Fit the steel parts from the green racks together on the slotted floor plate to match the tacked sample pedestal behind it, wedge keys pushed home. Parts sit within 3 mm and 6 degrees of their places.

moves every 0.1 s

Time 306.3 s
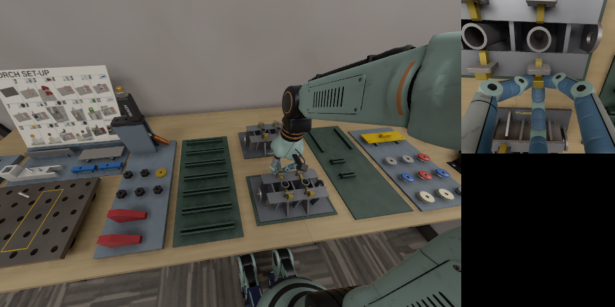C550 R543611326501600493406504534006t500486646i512508647m496503645e551507254

Rt500499500i501501500m499501500
Rt500497500i503502500m497502500
Rt500495499i504502499m496503499
Rt500483499i514507499m481511500
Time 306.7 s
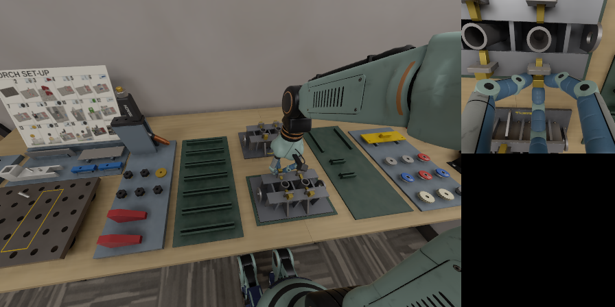C550 R543611326501600493406504534014t500481646i515510647m492505645e551507254

Rt500486500m481510501
Rt500491500i509505500
hold
Ri501500500
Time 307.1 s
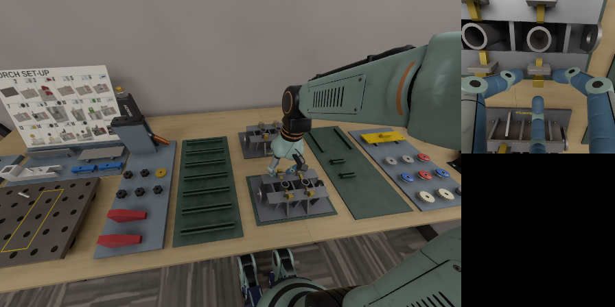C550 R543611326501600493406504534043t500470646i526515646m475514646e551507254

Rm499501500
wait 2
R501501494504502501500
R502501488507503501500
R502500486506502501500
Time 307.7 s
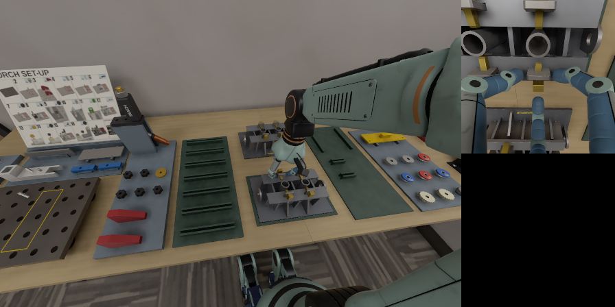C550 R544611323500600498407501537044t500470646i526515646m474515646e551506249

R501500488
R501500490
R501500492
R501500493
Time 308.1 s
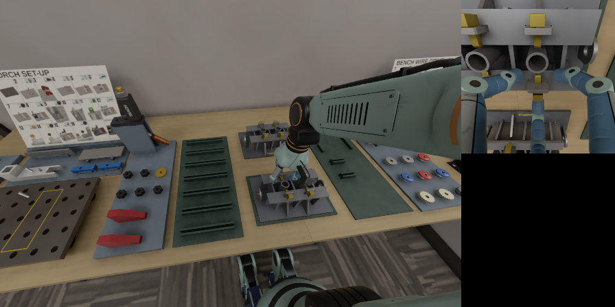C550 R544611319500600501407499537044t500470646i526515646m474515646e552505244

R501500495
hold
hold
hold
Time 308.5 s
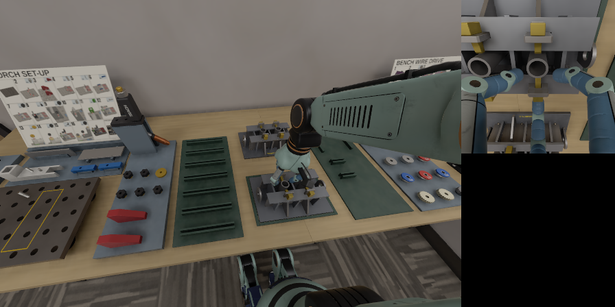C550 R544611318500600501407499537044t500470646i526515646m474515646e552505242

hold
R500499501
R499497503
R499489502
R500481500t500494500i506503500m494503500
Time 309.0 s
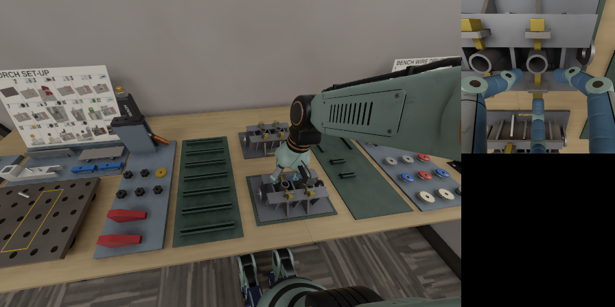C550 R544609318500600500407499537044t500470646i526515646m474515646e552505242

R502473494t500482500i516509500m484509500
R503466489t500471500i526515500m474515500
R504463482t500464500i532518500m468518500
R505463476t500466500i532518500m468519500
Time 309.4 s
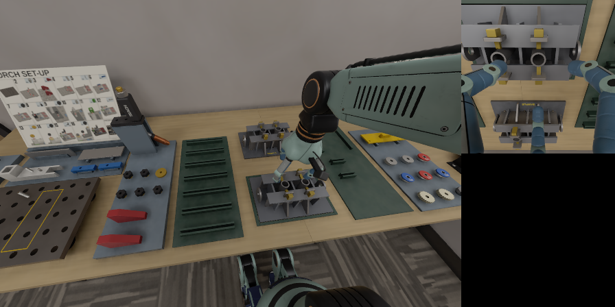C550 R545595314499600501407499537099t500441647i549528647m451528647e553504231

R506466473t500479500
R506470472
R505477475t500495499
R504484480
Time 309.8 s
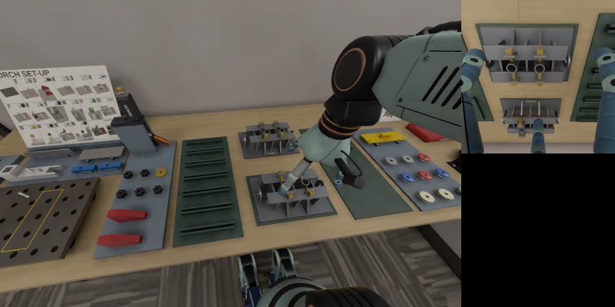C550 R548582302499600501407499537142t500420647i571541647m429541647e553506216

R502492489t500498500
hold
R500500500
hold
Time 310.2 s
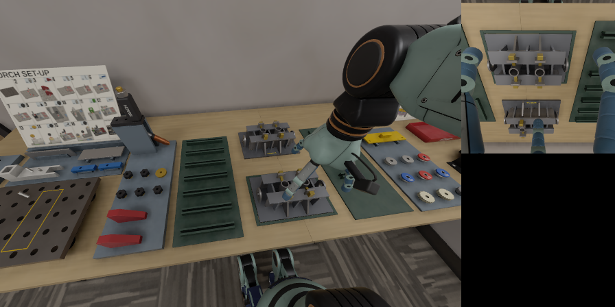C550 R548580299499600501407499537142t500417647i571541647m429541647e553507213

hold
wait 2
R500500500500501500500
hold
hold
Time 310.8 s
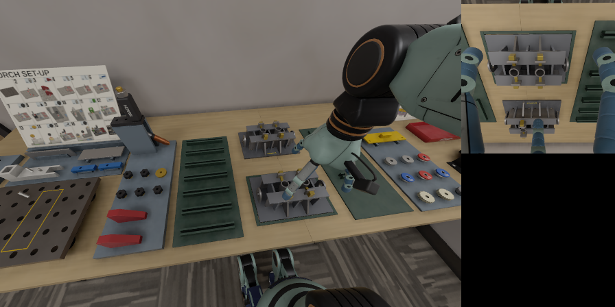C550 R548580299499600501407499538142t500418647i571541647m429541647e553507213

hold
hold
hold
hold
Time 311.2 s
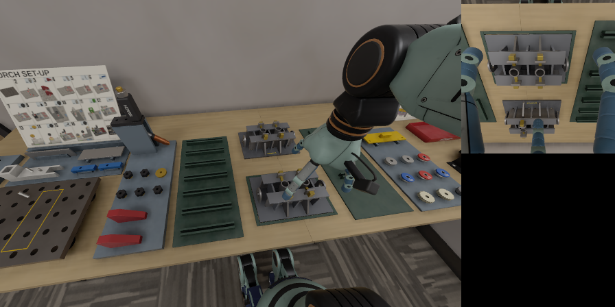C550 R548580299499600501407499538142t500418647i571541647m429541647e553507213

hold
hold
hold
hold
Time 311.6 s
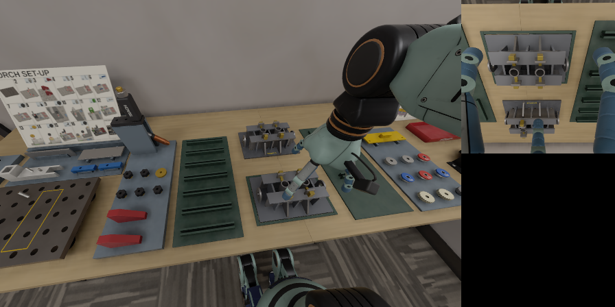C550 R548580299499600501407499538142t500418647i571541647m429541647e553507213

done
